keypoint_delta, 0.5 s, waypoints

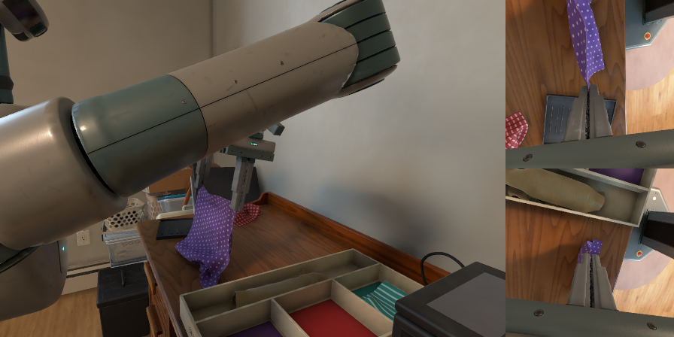R -34 215 677, -17 98 -10, -84 -20 -51, 2. L -159 216 879, -17 98 -11, -84 -20 -51, 2. Base. Camera 423, 0 18 98, 100 -2 0

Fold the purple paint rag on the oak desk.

R548546530499500499507502504 L549548529506502505499500500 B500500500
